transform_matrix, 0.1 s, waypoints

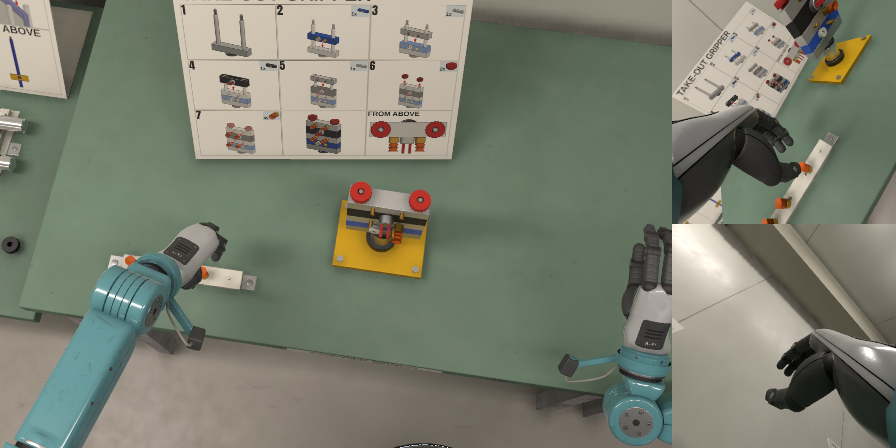R 450 -212 1026, 97 -19 -17, 17 -3 99, 33, tips 15 23 124, 21 71 125, 4 71 125. L 472 386 903, 5 4 -100, -88 47 -2, 26, tips 15 -26 124, 24 -67 125, 6 -68 125. Base. Camera 177 212 1960, 32 -2 -95, -3 -100 1
right matrix: 0.193 0.169 0.966 0.450 0.981 -0.029 -0.191 -0.212 -0.005 0.985 -0.171 1.026; gripper: 0.033; thumb: 0.015 0.023 0.124; index: 0.021 0.071 0.125; middle: 0.004 0.071 0.125
left matrix: -0.470 -0.881 0.049 0.472 -0.881 0.472 0.040 0.386 -0.059 -0.024 -0.998 0.903; gripper: 0.026; thumb: 0.015 -0.026 0.124; index: 0.024 -0.067 0.125; middle: 0.006 -0.068 0.125
base: 0.000 0.000 0.000

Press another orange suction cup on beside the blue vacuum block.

right matrix: 0.194 0.169 0.966 0.450 0.981 -0.029 -0.192 -0.212 -0.005 0.985 -0.171 1.025; thumb: 0.016 0.021 0.124; index: 0.021 0.070 0.125
left matrix: -0.443 -0.897 0.014 0.472 -0.896 0.443 0.017 0.393 -0.021 -0.006 -1.000 0.903; thumb: 0.015 -0.027 0.124; index: 0.024 -0.066 0.125
